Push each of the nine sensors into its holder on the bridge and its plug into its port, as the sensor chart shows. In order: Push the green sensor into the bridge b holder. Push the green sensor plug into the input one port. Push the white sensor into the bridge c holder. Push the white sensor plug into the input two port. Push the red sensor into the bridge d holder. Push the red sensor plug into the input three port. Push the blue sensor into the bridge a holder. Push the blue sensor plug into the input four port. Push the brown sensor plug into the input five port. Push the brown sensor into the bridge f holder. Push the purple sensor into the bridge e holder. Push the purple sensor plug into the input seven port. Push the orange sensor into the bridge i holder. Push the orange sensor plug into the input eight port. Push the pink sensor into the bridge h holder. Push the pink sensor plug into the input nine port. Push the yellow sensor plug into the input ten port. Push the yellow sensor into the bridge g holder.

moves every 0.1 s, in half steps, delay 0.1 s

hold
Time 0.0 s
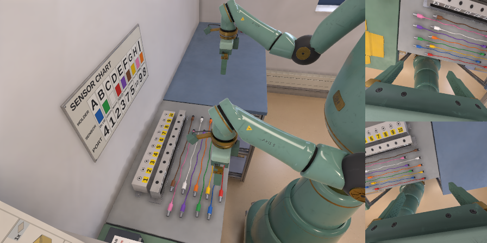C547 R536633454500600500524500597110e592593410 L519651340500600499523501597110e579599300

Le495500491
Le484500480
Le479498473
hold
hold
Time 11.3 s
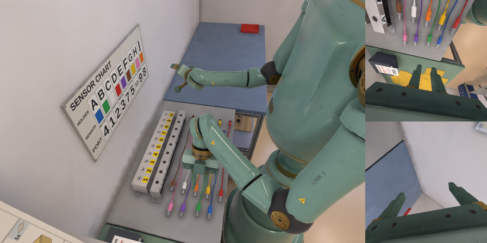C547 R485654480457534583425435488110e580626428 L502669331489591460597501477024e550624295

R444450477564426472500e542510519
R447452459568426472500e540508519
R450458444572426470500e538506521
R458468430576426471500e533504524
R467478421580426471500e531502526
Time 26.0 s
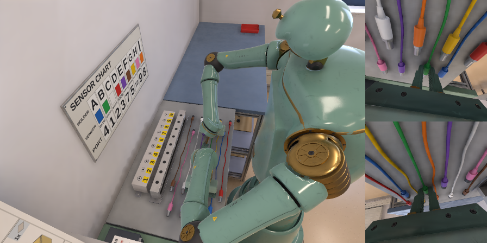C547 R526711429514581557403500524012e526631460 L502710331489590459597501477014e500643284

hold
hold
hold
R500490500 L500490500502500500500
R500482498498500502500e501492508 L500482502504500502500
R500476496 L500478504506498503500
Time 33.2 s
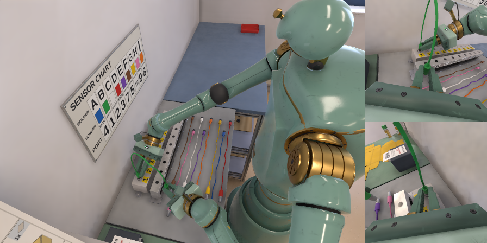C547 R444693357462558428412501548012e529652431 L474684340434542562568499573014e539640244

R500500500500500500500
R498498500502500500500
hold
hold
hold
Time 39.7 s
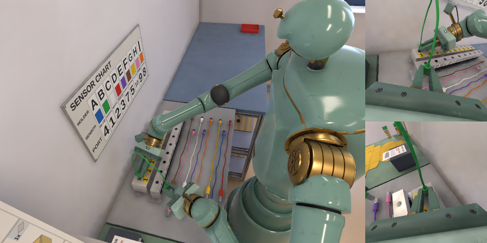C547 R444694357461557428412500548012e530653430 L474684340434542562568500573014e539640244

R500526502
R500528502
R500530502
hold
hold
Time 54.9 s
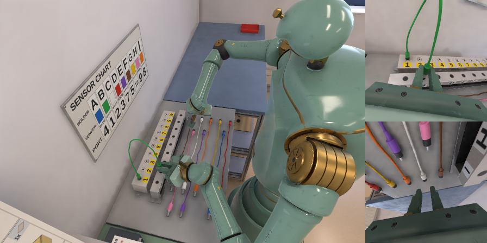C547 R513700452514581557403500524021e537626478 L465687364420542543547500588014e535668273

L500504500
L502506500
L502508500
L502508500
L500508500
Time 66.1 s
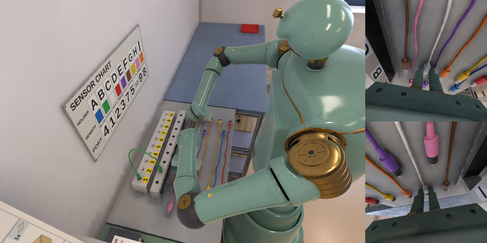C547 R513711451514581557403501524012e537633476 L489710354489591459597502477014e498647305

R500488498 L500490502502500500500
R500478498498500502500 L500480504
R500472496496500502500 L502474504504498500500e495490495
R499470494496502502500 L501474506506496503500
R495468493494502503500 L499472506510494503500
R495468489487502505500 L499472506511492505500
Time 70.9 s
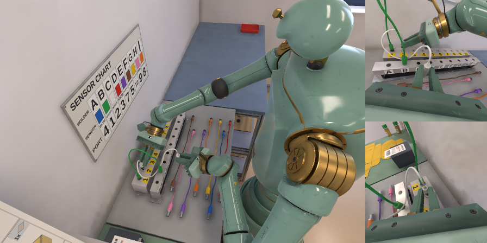C547 R446690368461559429412501548012e532653442 L484684372424542550555500584014e533668273

R502508500
R502508498
R500508498
R500508500
R500510500
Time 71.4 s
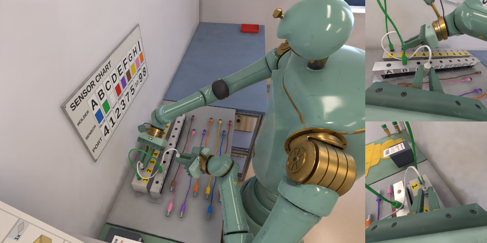C547 R447692368462559429412501548012e532654441 L484684372424542550555500584014e533668273

R500512502
R500514502502500500500
R498516502
R498518500
R498518500
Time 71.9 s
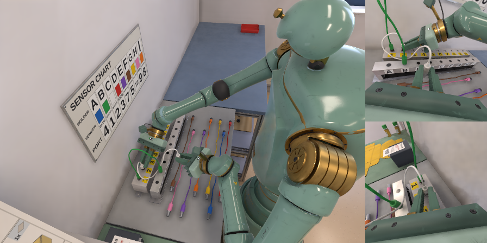C547 R447694368461558428412500548012e533654440 L484684372424542550555500584014e533668273

R498516500
R498520502
R498524502
R498502500502500500500
hold
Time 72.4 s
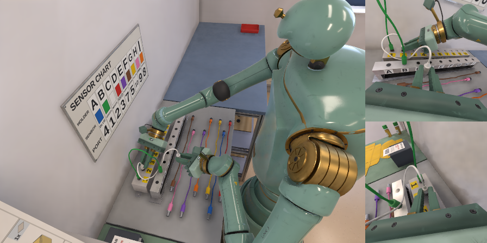C547 R447694368461557428412500548012e533655440 L484684372424542550555500584014e533668273

R498502500502500498500
hold
hold
hold
R500498502502502500500
R500494502
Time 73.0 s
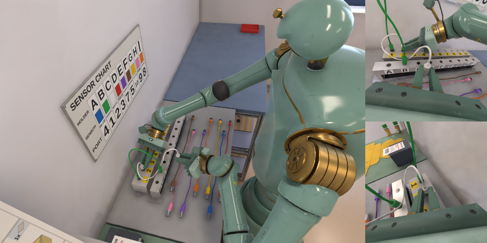C547 R447694368461558428412500548012e533655441 L484684372424542550555500584014e533668273

hold
hold
R500494502500500500500
hold
hold
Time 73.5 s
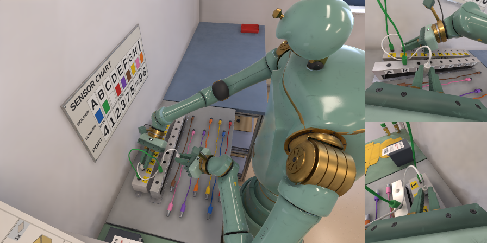C547 R447694368461559429412501548012e533654441 L484684372424542550555500584014e533668273

R502498500
hold
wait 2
R502498500500500500515
R502498500500500500512
hold
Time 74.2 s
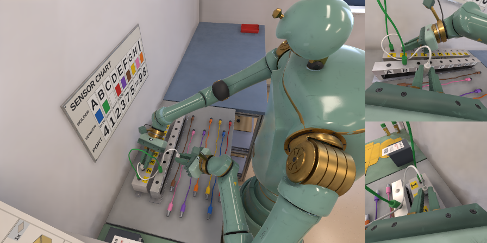C547 R447694368461558429412500548025e533655441 L484684372424542550555500584014e533668273

R500500500
hold
R502494502
R501486506
R503484510502500500500
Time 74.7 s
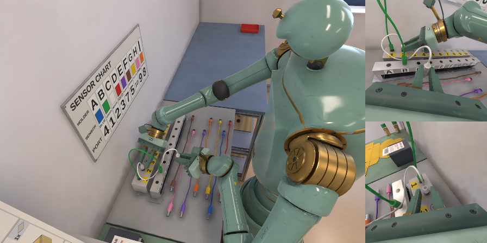C547 R447693368461558429412500548024e533654442 L484684372424542550555500584014e533668273

R505484511
R507484511504498498500
R508484513506498497500
R510484515509498495500
R512484518511498495500
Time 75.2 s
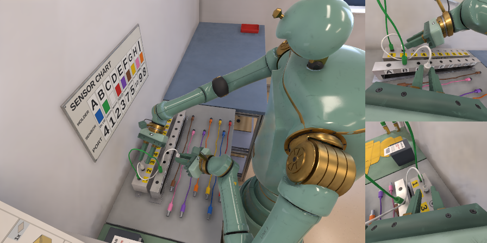C547 R449689372463563432412500547024e532652446 L484684372424542550555500584014e533668273

R514486520515498494500
R517488524519498492500
R525486527521496492500
R536486533523496491500
R548486536524496489500
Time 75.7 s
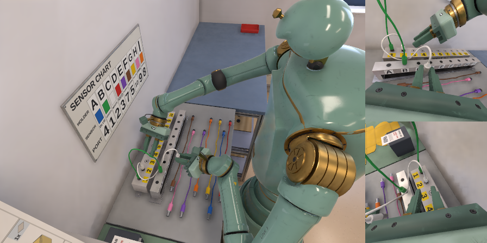C547 R454685379468576443411497545024e531647453 L484684372424542550555500584014e533668273

R559484541526496489500 L498498500
R569486545526496489500 L496498502500498500500
R575486547528496489500 L494500501
R579488550528496487500 L496500502500498500500
R585488551528494487500 L494498501500498500500
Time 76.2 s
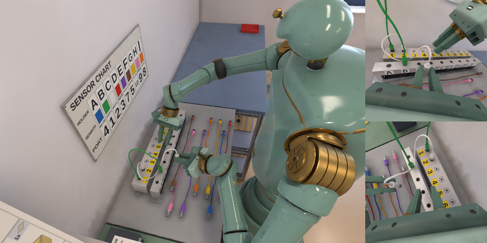C547 R472682391477589462409494542024e533639466 L483684372424542549554500584014e533668274

R590490551528494487500 L494498503500498500500
R590492551528496487497 L492500503500498500500
R586496551528496485500 L492500501500498500500
R581498548528496485500 L490500501500498500500
R575500545528494485500 L490500501500498500500
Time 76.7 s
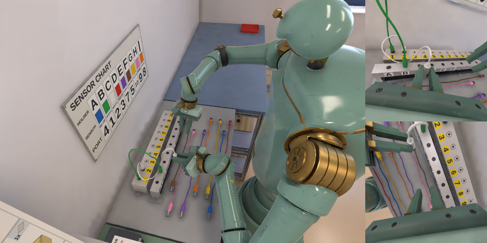C547 R494680405487598485407494537021e537630477 L480684373423542548552500585014e532668276

R571502543528494485500 L492500503500498500500
R570504541530496488500 L492500503500496500500
R568506540530496488500 L492500503
R566510540528496487500 L490500503500498500500
R563512542528496487500 L488502503500498500500
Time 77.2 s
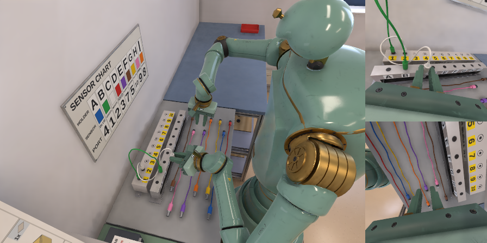C547 R512682416497599510405494532021e537622480 L477684374422542546550500586014e531669278

R562514540528496487500 L488502503
R560514538526496487500 L490500503500498500500
R558518537526498487500 L490500503500496500500
R556522537526498489500 L488502503
R552524537524496489500 L488502503500498502500
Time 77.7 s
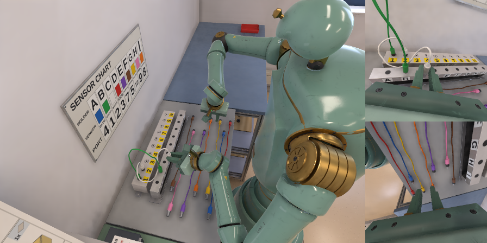C547 R527687427506594533404496528021e535617479 L474685374421543544548500588014e530670280

R550524534524496489500e491506489 L488502503500498500500
R548526532521498491500 L490502503500498500500
R547526530519498492500 L489502505
R545526528517498492500 L489502505
R541526525515498494500 L490502503
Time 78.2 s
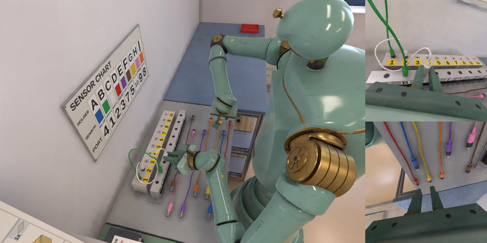C547 R540693436512586550403498525021e533620476 L471686375420542543547500588014e529670282

R537526525513498495500 L490502501e490496501
R534524522511498495500 L492502501
R532522520 L492504503
R528518518504500498500 L494502503
R519512512 L498500502
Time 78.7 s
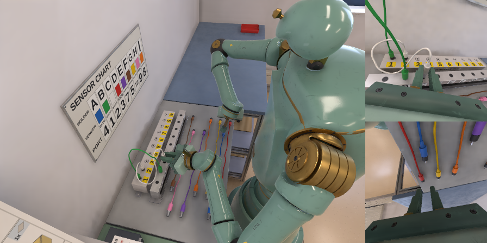C547 R548700442513581557403499524021e534625476 L468687376420542543547500588014e527669282

R507504505502500498500
hold
hold
hold
L500502500
L500506498
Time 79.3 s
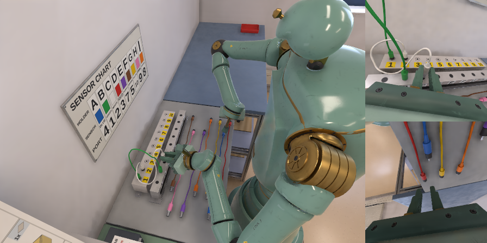C547 R549700443514581557403500524021e535625476 L468687376420542543547500588014e527669282

L500508498
L500506498
L500506500
L500508500
L500510500
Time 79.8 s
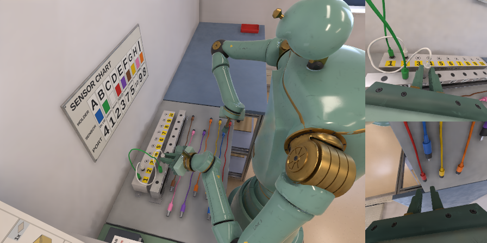C547 R549700443514581557403500524021e535625476 L468689376420542543547500588014e528670282

L500512500
L498516500
L498514502
L498510502
L498512502
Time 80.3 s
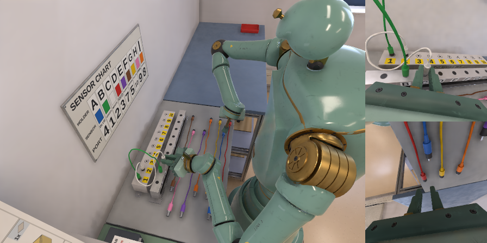C547 R549700443514581557403500524021e535625476 L468691375420542543547500588014e529670282

L498514502
L498516502
L498516502
L498514502
L498518502e496498502
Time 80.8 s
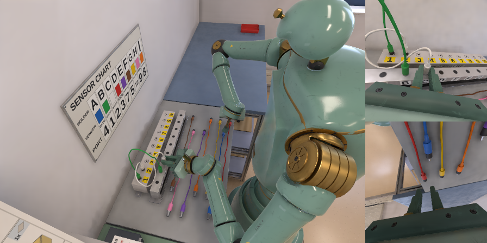C547 R549700443514581557403500524021e535625476 L468693375420541543547500588014e529670282

L498522502
L498502502500500498500
hold
L498502502498500498500
hold
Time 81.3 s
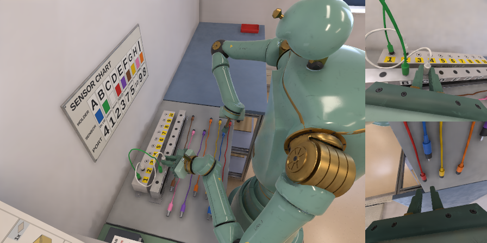C547 R549700443514581557403500524021e535625476 L468693375420541543547500588014e529670282

hold
hold
L498498502500500498500
L498496502
hold
L500494502500500500500
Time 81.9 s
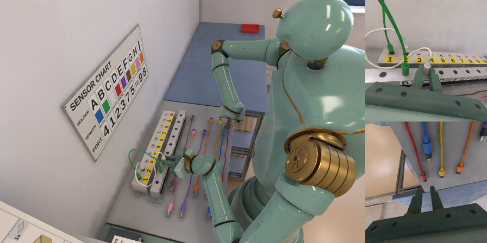C547 R549700443514581557403500524021e535625476 L468693375420542543547500588014e529670282

hold
hold
hold
L502498500500500500500
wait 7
L502498500500500500514
L502498500500500500512
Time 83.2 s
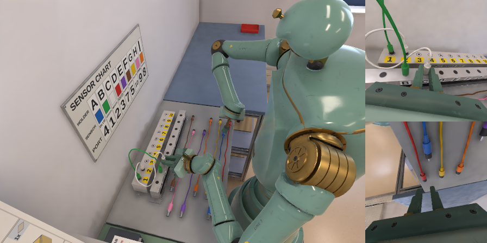C547 R549700443514581557403500524021e535625476 L468693375420543542547500588014e529670282

hold
hold
hold
L502494498
L504488498502500502500
L506486497
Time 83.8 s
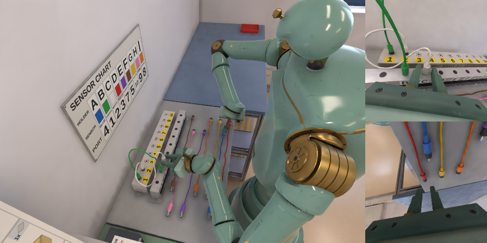C547 R549700443514581557403500524021e535625476 L469692375420543542547500588026e529670282

L509488495500502500500
L511488493496502498500
L511486493494502497500
L513486492492504497500
L515488490490508497500
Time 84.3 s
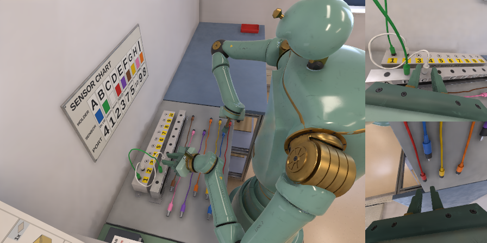C547 R549700443514581557403500524021e535625476 L471688374421545543548501588026e529669280

L518490488487510494500
L519492490481512492500
L521496491477514491500
L524500489477516489500
L528502485475518489500
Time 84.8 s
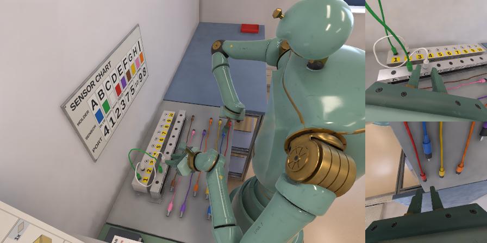C547 R549700443514581557403500524021e535625476 L476686371429556543558512581026e525665277

L533502480473518489500e477478491
L539502479471518488500
L543502477471518486500
L547506476471518486500
L550506474469518486500
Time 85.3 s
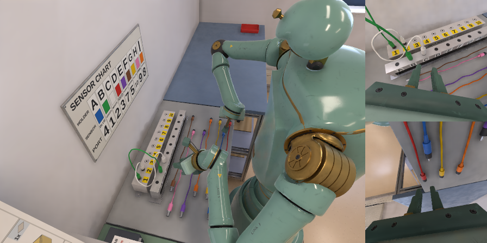C547 R549700443514581557403500524021e534625476 L486687366443573538572522566026e521661275

L552506472469520488500
L554506472469520488496
L552508472469518486500
L550508474469518486500
L545508477469518486500
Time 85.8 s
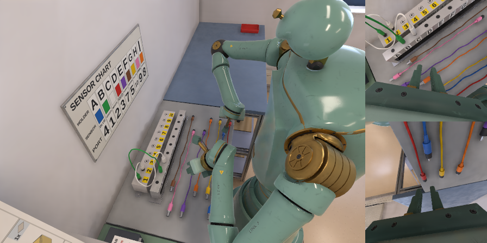C547 R549700443514581557403500524021e534625476 L499689359458587524585528544022e518660276

L541506479469518486500
L539506481469518486500
L534506482471518486500
L532508484471518486500
L532510486471518488500e450462534
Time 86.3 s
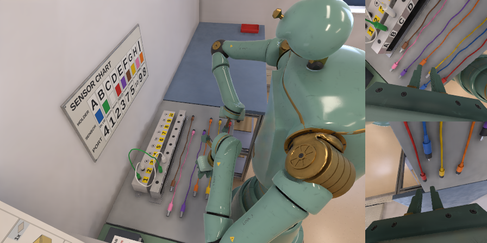C547 R549700443514581557403500524021e534625476 L509690354472596506594526521022e512657283

L528510487471518488500e443452537
L526510485471518488500e449450538
L526510485471516486500e455454541
L524510487473514489500e461456542
L522510487475516489500e466462544
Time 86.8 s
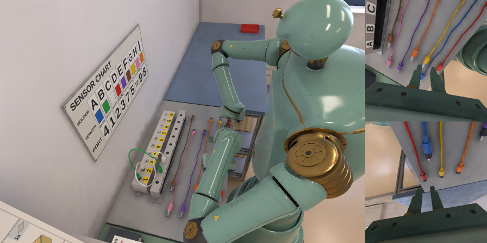C547 R549700443514581557403500524021e535625476 L516693350481597485598519499022e499645293

L522512489475516489500
L519512490477514489500e481478542
L517510490481512492500e483476538
L515510490483510492500
L513512492485510492500
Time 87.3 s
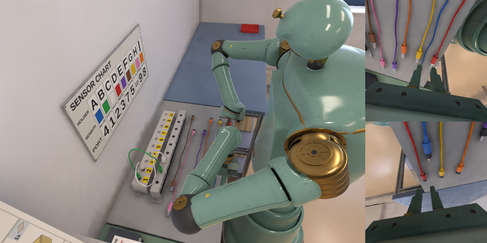C547 R549700443514581557403500524021e534625476 L521697347486594468598509483022e494640303

L511512493489508495500
L511510493492506497500
L511508495494504497500
L508508497494502497500
hold
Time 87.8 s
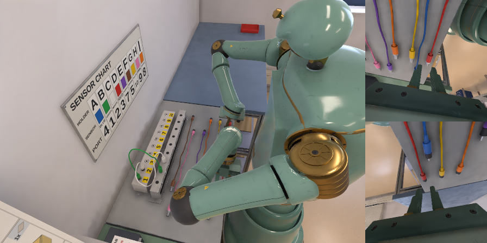C547 R549700443514581557403500524021e534625476 L524699346488591460597503477022e494641306

hold
L502500500
R500504500 L502502498
R500510500 L502508498
R502516498 L502514498
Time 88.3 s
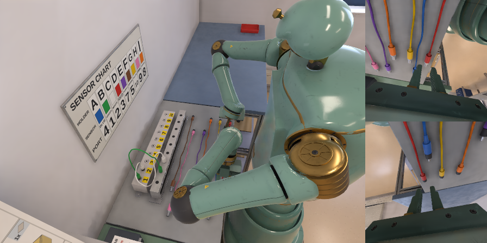C547 R549701443514581557403500524021e535626476 L525701346489591459597502477022e495641306

R502520498 L502518498
R500524500 L504522498
R500526500 L502526498
R500526498 L502526498
R502522496 L504522498e518526488
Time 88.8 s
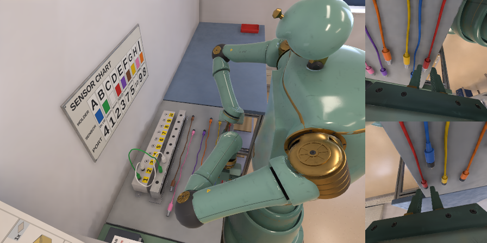C547 R549708443514581558403500524021e536631475 L525707345489591459597502477022e497646305

R502516498 L502518498
R502510498 L502512498
R500506500
R500502500
hold
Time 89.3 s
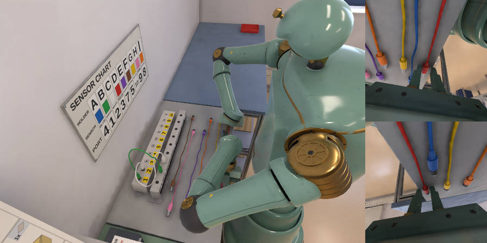C547 R549711443514581557403500524021e537633475 L526710345489591459597502477022e500650303

R502498498500500500479 L500500500500502500478
hold
R500500500
hold
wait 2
R500490500498500500500 L502492500502498500500
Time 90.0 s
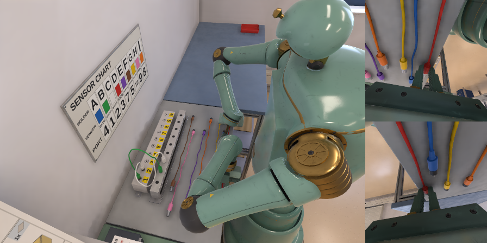C547 R549711442514581557403500524012e537633475 L525710345488591459597502476014e500650303

R500482500 L504486500
R500478500498500502500 L504480502502498500500
R500476498498500502500 L502478502504498502500
R498474496496502502500e503486510 L502476504506496503500
R499474494494502501500 L502476504508496503500
